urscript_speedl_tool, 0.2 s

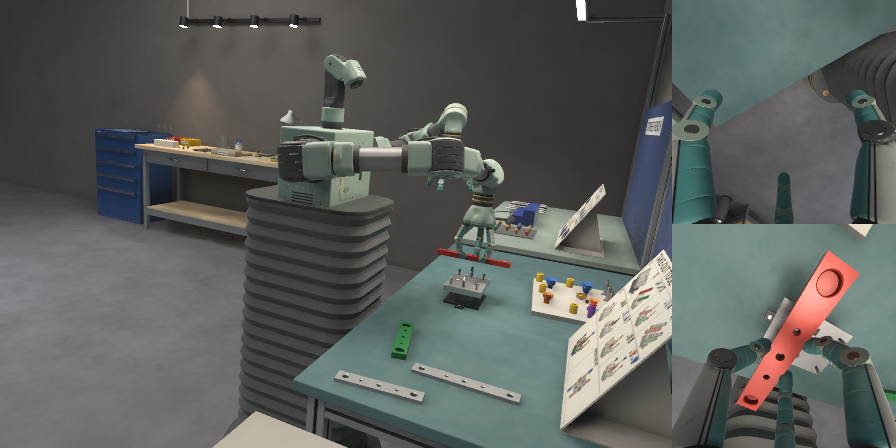R 439 387 1397, -3 100 -6, -47 -6 -88, 42, tips 0 -25 149, 26 17 147, -26 17 147. L 407 231 1719, 0 100 0, -45 0 -89, 142, tips 0 82 147, 71 -41 147, -71 -41 147. Base. Camera 513, 2 23 97, 100 -7 0

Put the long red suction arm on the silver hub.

speedl(in_tool([0.001, 0.003, 0.020, 0.00, 0.00, 0.00]), a=5) # right
rq_move(206) # right
set_thumb([0.000, 0.000, 0.000]) # right
set_index([0.000, 0.000, 0.000]) # right
set_middle([0.000, 0.000, 0.000]) # right
speedl(in_tool([0.001, 0.000, -0.002, 0.00, 0.00, 0.00]), a=5) # left
rq_move(0) # left
set_thumb([0.000, 0.000, 0.000]) # left
set_index([0.000, 0.000, 0.000]) # left
set_middle([0.000, 0.000, 0.000]) # left
set_base([0.000, 0.000, 0.00])
